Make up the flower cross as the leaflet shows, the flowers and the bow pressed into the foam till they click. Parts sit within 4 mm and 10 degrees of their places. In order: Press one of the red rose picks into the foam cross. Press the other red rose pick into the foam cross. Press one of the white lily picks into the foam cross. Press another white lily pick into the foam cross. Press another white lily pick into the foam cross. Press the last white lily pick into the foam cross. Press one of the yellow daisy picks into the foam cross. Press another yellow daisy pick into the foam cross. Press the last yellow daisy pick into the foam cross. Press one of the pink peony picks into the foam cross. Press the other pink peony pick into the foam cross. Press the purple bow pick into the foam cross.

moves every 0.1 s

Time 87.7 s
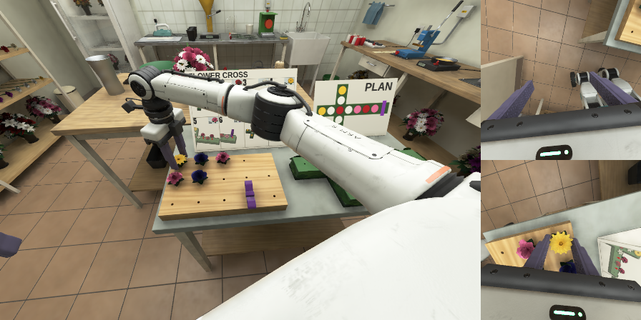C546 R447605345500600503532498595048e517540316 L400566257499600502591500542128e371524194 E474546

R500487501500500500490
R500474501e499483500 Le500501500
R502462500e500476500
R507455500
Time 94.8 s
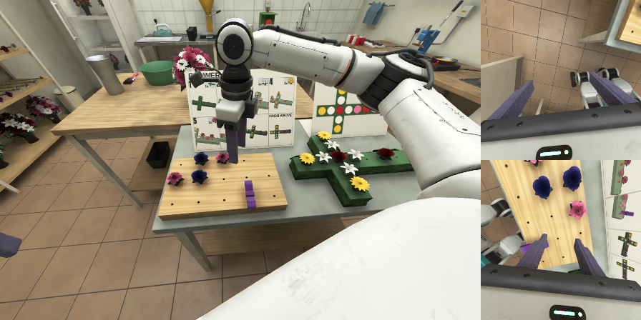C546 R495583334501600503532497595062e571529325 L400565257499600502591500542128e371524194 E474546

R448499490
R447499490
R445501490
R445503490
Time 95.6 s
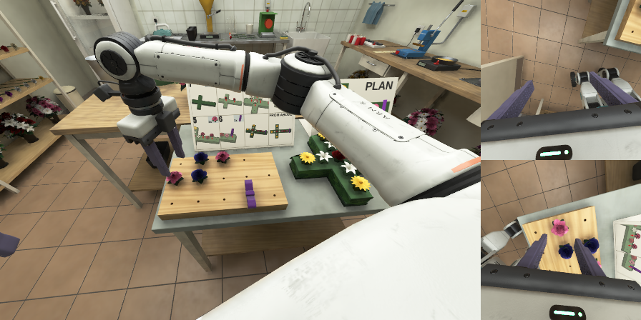C546 R452587326501600503532497595062e527528321 L400565257499600502591500542128e371524194 E474546

R484521498
R495513500
hold
hold
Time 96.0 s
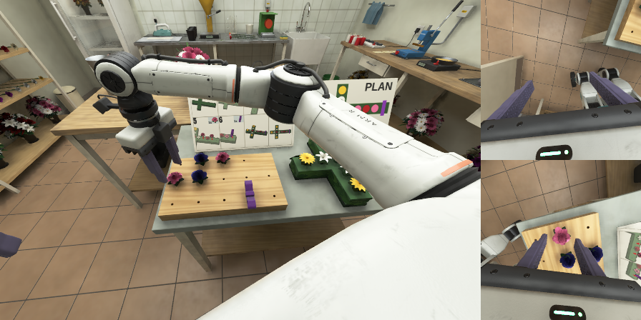C546 R448594326500600503532497595062e523532319 L400566257499600502591500542128e371524194 E474546

hold
R501508500
R501517501
R501521501
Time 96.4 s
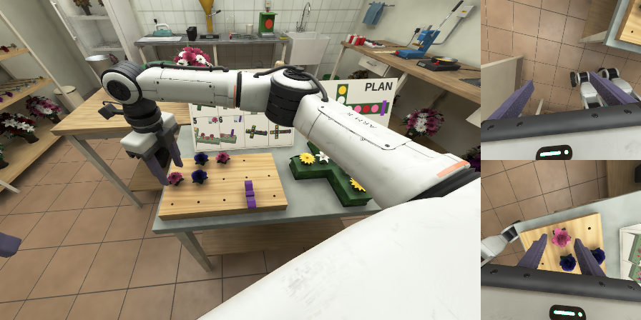C546 R448599326500600503532497595062e524534320 L400566257499600502591500542128e371524194 E474546

R501520501
R501516500
R500510499
R500505500
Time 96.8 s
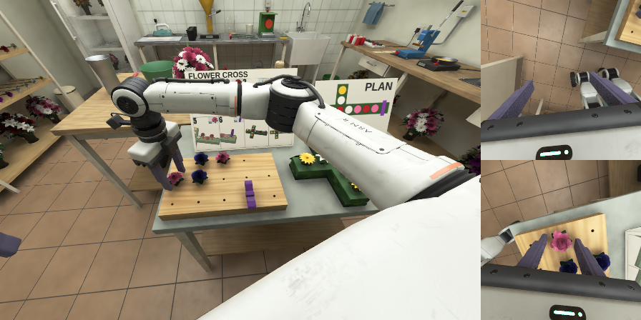C546 R448604326500600503532497595062e524537320 L400566257499600502591500542128e371524194 E474546

R500502500
hold
hold
R500500500500500500460
R500500500500500500460
R500500500500500500460
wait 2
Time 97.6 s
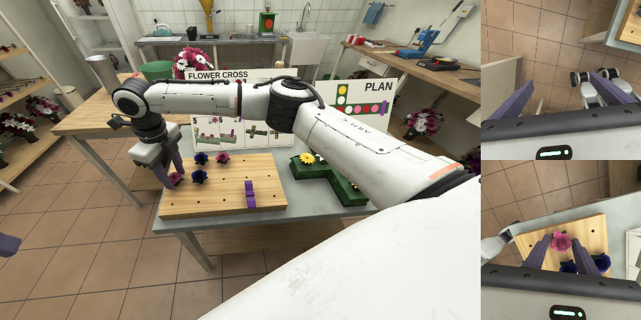C546 R448605326500600503532497595049e524538320 L400566257499600502591500542128e371524194 E474546

R500500500500500500490
R500493500500500500490
R500481501500500500490
R501468501
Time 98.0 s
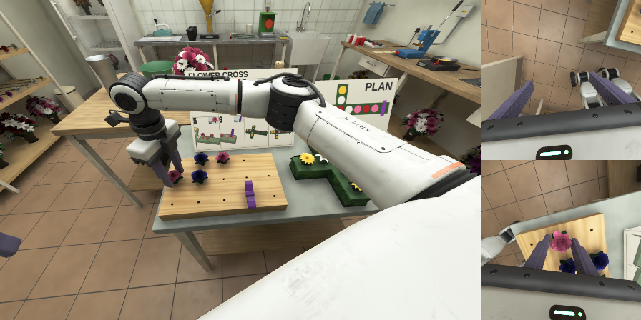C546 R448601326500600503532497595048e524536320 L400566257499600502591500542128e371524194 E474546

R503459501e501475499
R511457501
R523459503
R536468505
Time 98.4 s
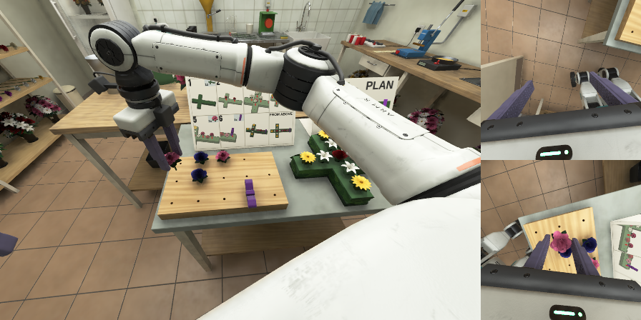C546 R454582327499600504532497595048e529525321 L400564257500600502591500542128e371523194 E474546

R547482508
R552493509
R553499508
R553501507e550502505
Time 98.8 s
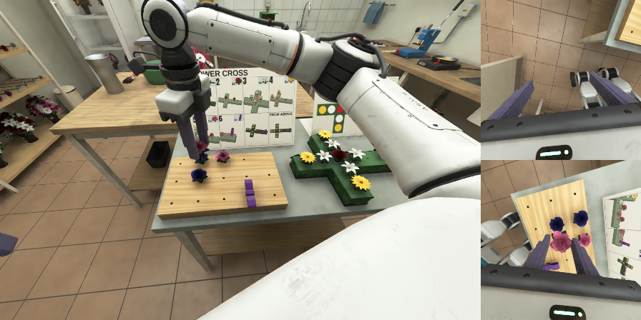C546 R475577330499600504532497595048e549525326 L400564257500600502591500542128e371523194 E474546

R553501507e550500501
R554501507
R554502507
R553502507
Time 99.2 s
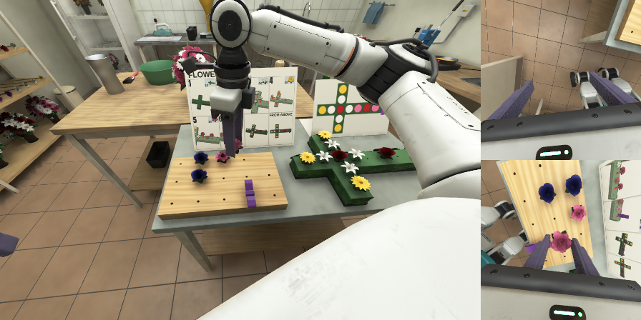C546 R499577333499600504532497595048e572527325 L400565257499600502591500542128e371524194 E474546

R553501507
R554500507
R554500507
R554501507e543502477
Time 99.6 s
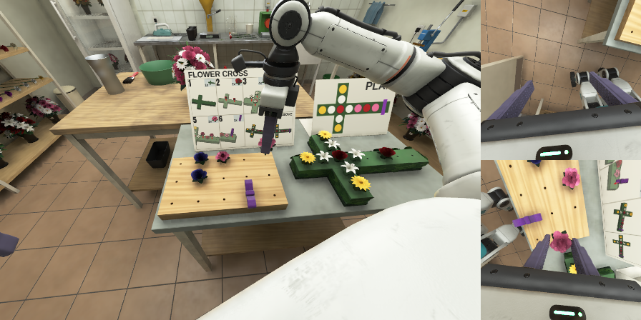C546 R522577336499600503532497595048e593530318 L400565257500600502591500542128e371524194 E474546

R554501508
R553500508
R552501508
R552502508
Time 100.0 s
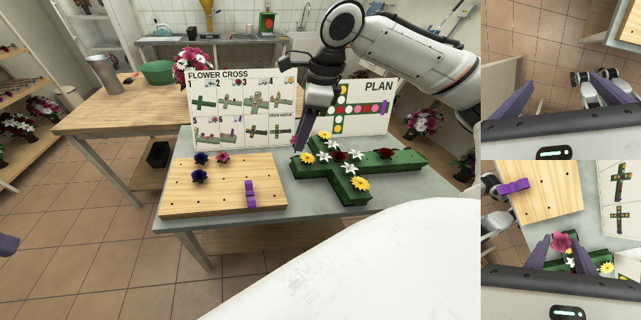C546 R546578339499600503532497595048e610532305 L400565257499600502591500542128e371524194 E474546

R552502507
R552500507
R553499507
R554499507
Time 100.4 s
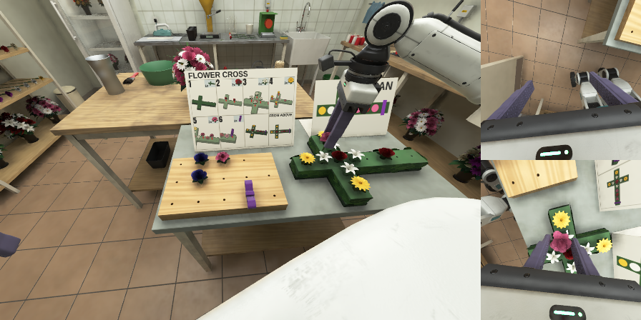C546 R569579342499600503532498595048e621534292 L400565257499600502591500542128e371524194 E474546

R553499508
R552500508
R552500508
R553501508
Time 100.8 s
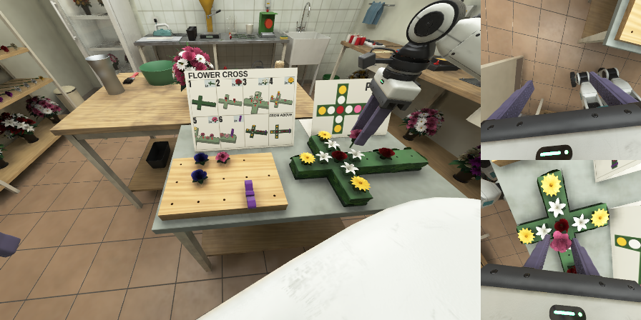C546 R592578346499600503532498595048e627534282 L400565257499600502591500542128e371524194 E474546

R553503509
R546512509e505504491
R535527507
R522534505
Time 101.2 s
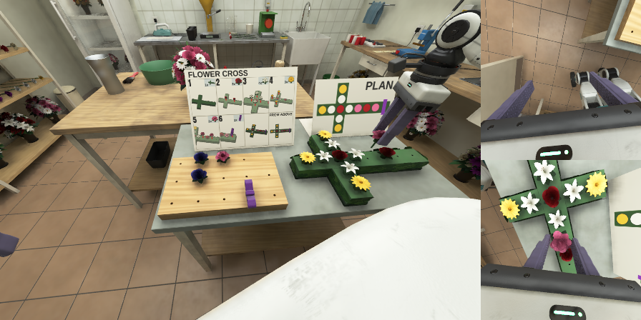C546 R612584349499600503532498595048e629534278 L400564257499600502591500542128e371524194 E474546

R510530501
R502520499
hold
hold
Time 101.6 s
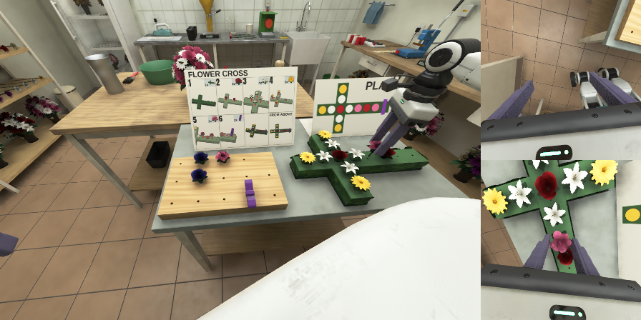C546 R615593349500600503532497595048e630534275 L400564257499600502591500542128e371524194 E474546

hold
R500502500
R501504499
R501506499
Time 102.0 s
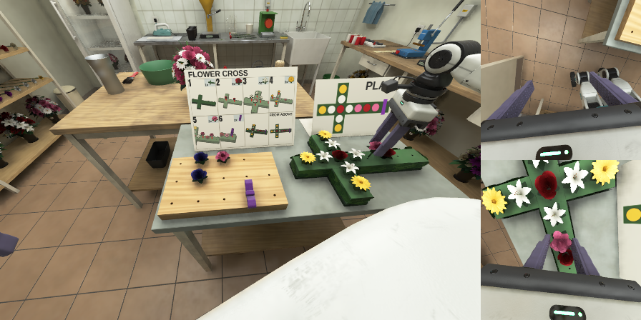C546 R615594349500600503532497595048e630534275 L400564257499600502591500542128e371524194 E474546

R500509500
R500512500
R500514500
R499515500
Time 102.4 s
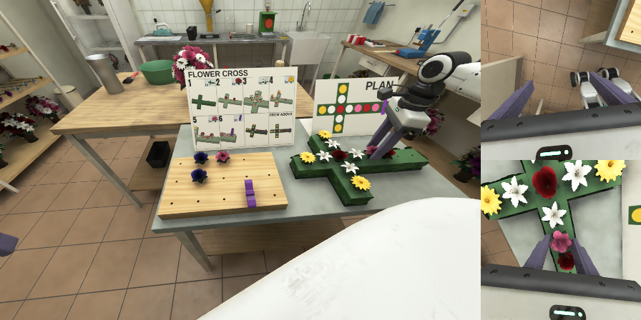C546 R615599349500600503532497595048e630534274 L400564257499600502591500542128e371524194 E474546

R499515500
R500509500
hold
hold
R499504500500499500514
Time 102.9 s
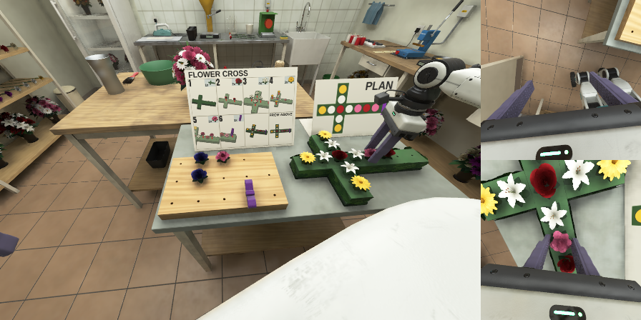C546 R615601349500600503532497595048e630534274 L400565257499600502591500542128e371524194 E474546

hold
hold
hold
R500492500
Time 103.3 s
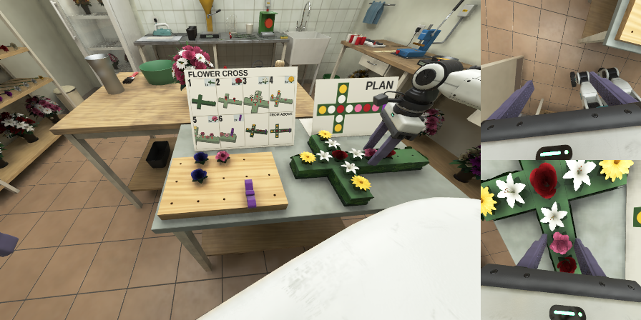C546 R615602349500600503531497595062e630534274 L400564257499600502591500542128e371524194 E474546

R501480501
R499469501
R494461500
R481464500
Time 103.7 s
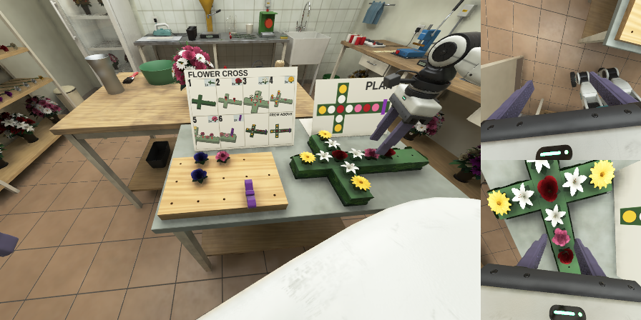C546 R613588349500600504531497595062e630534275 L400564257499600502591500542128e371524194 E474546

R464475500
R452487499
R448495499
R447500500
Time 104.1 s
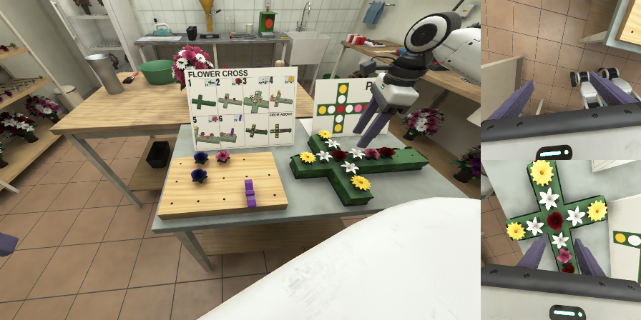C546 R592583349500600504531496595062e627534283 L400564257499600502591500542128e371524194 E474546

R448502501
R448501501e485497525
R447499500e483495527 Le501497498
R446499500
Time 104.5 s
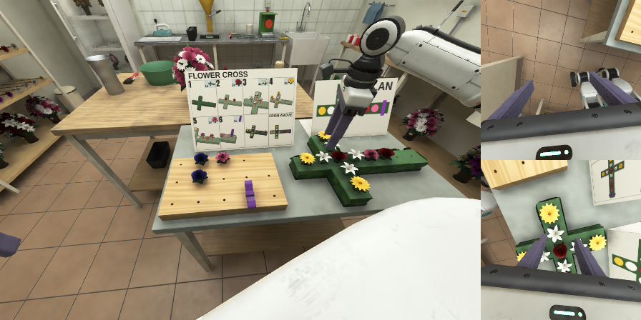C546 R569583349501600503531497595062e620534294 L400565257499600502591500542128e371523194 E474546

R446498500
R446500498
R446500498
R446500499
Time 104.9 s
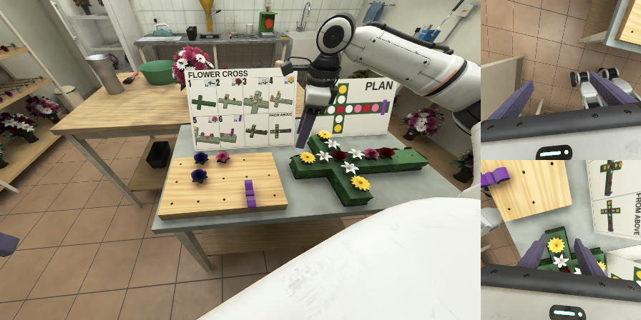C546 R545583349500600503531497595062e608532307 L400565257499600502591500542128e371523194 E474546

R446501498
R446502498
R445502499e460495523
R445501500 Le499502501
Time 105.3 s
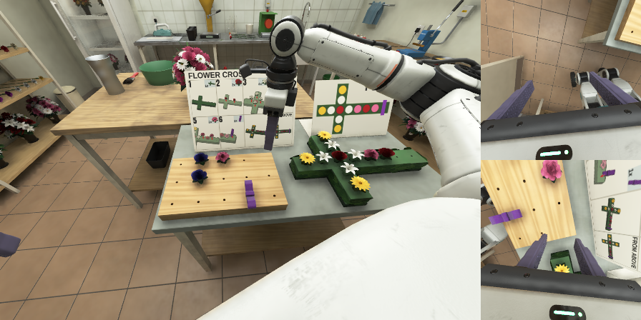C546 R521584348500600503531497595062e591532319 L400566257499600502591500542128e371524194 E474546

R447498501
R448499501
R448501500
R450507499
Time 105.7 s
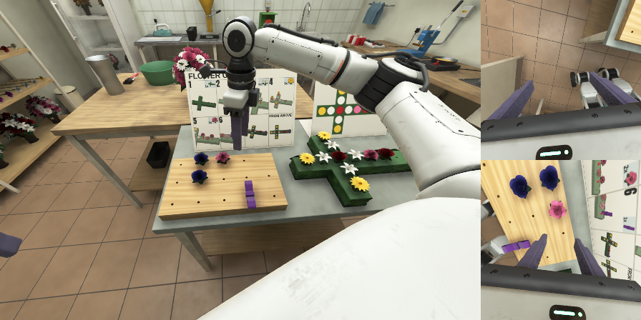C546 R498585349500600503531497595062e571531326 L400566257499600502591500542128e371524194 E474546

R453514499
R463519499e469504502
R479521500
R492517501
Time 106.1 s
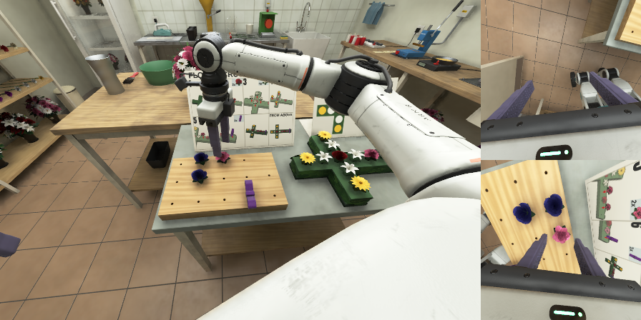C546 R485592348501600503531497595062e557532327 L400565257499600502591500542128e371524194 E474546

hold
R499502500
hold
hold
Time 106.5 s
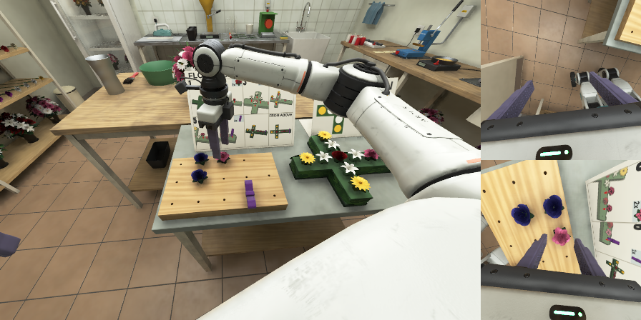C546 R484594348500600503531497595062e556534327 L400565257499600502591500542128e371524194 E474546

R501508500
R502517500
R502521500
R501520501
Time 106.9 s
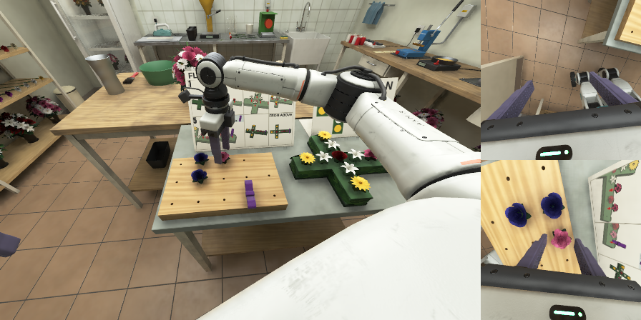C546 R484601348500600503531497595062e557537327 L400565257499600502591500542128e371524194 E474546

R500515500
R500510500
hold
hold
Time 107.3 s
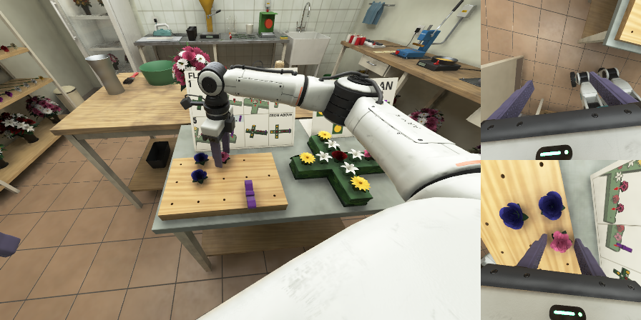C546 R484604348500600503531497595062e557539327 L400565257499600502591500542128e371524194 E474546

hold
R500500500500500500460
R500500500500500500460
R500500500500500500460
hold
R500500500500500500490
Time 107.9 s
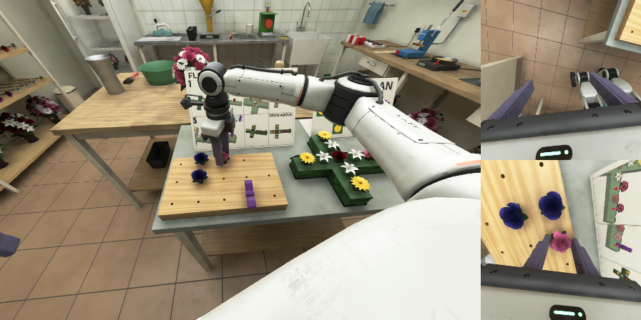C546 R484604348500600503531497595049e557539327 L400565257499600502591500542128e371524194 E474546

R500500500500500500490
R500494500500500500490
R501482500
R502469500
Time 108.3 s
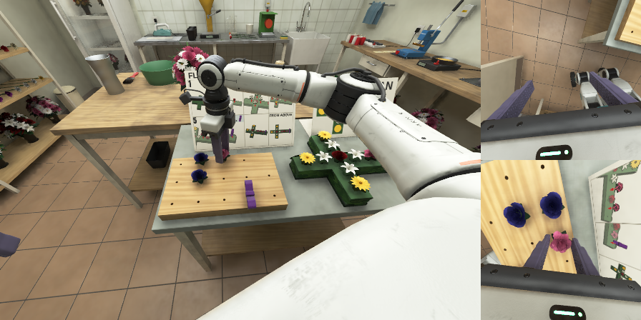C546 R485599349500600503531497595049e557537327 L400565257499600502591500542128e371524194 E474546

R503459501e500479500
R512457500e508477499
R527460500
R540470500
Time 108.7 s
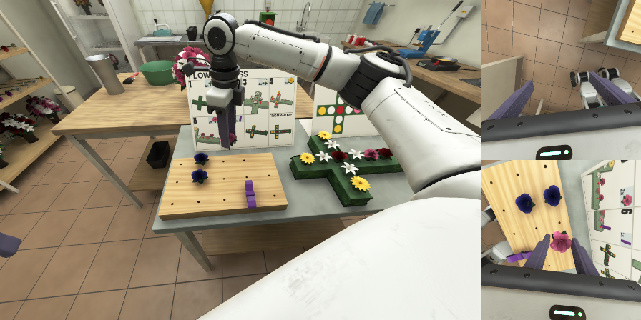C546 R493581349499600504531497595049e563529327 L400565257499600502591500542128e371524194 E474546

R547481501
R550493500
R552499501
R553501502
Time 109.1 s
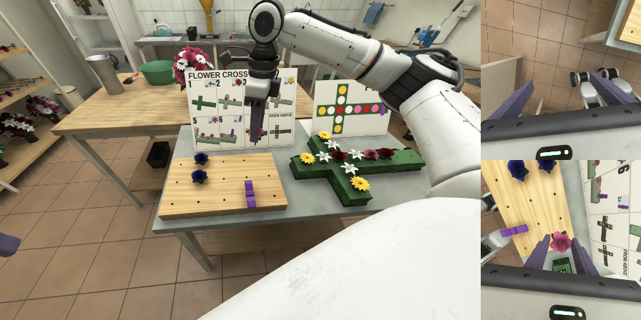C546 R515578349499600504531497595049e581529323 L400565257500600502591500542128e371524194 E474546

R554500502
R554500502e542501479
R553500501
R553500501
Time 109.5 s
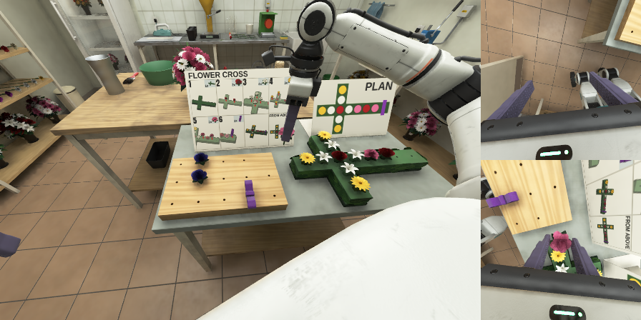C546 R539578349499600503531497595049e600531314 L400565257500600502591500542128e371524194 E474546

R554499501
R555499501
R555500501
R555500501
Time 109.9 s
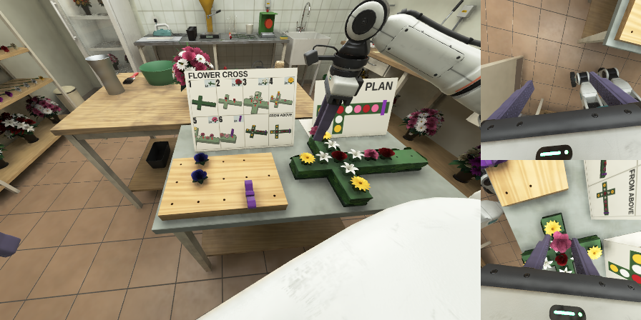C546 R563578350499600503531497595049e614533301 L400565257500600502591500542128e371524194 E474546

R554500500
R554499501
R555499502
R555500501
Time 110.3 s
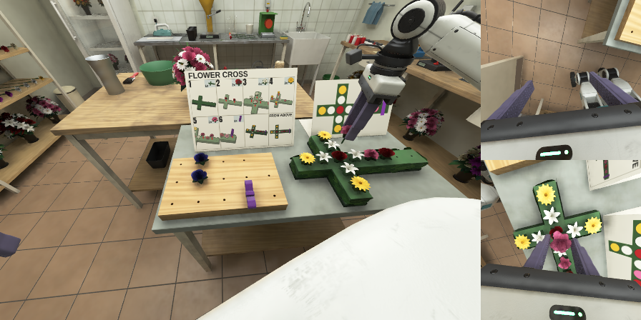C546 R587578350499600503531498595049e623534289 L400565257499600502591500542128e371524194 E474546

R554501501
R554502502
R553502503
R554502503
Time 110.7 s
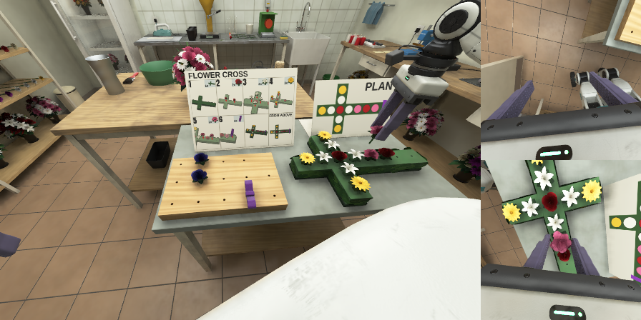C546 R611578351499600503531498595049e627534281 L400565257499600502591500542128e371524194 E474546

R555501502e503503493
R555501502e502504497
R554502503
R547511503
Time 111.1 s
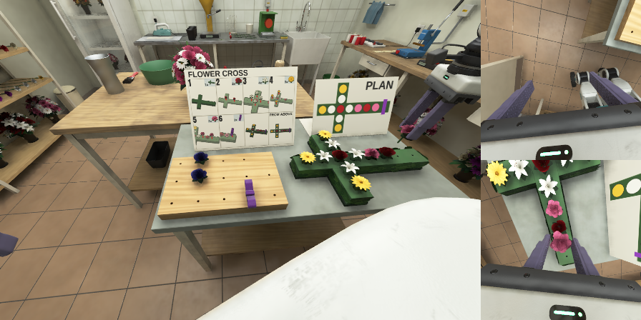C546 R634579351498600503531498595049e628534280 L400564257499600502591500542128e371524194 E474546

R535527503
R522533502
R510529501
R503519500
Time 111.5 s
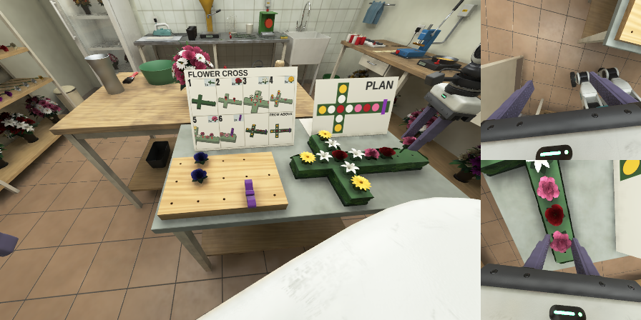C546 R643591352500600503531497595049e629534278 L400564257499600502591500542128e371524194 E474546

R500509500
R499502500
hold
hold
R501501500
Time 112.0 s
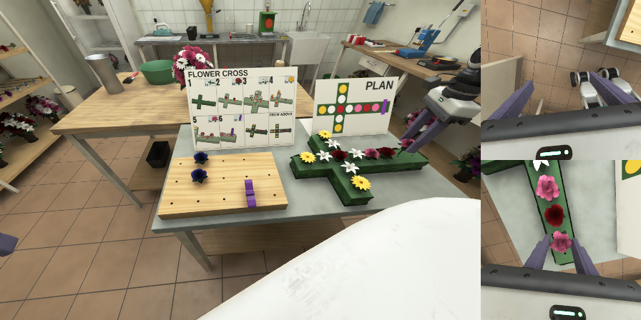C546 R643593352500600503531497595049e629534278 L400564257499600502591500542128e371524194 E474546

R503503499
R502506499
R501509499
R501512500
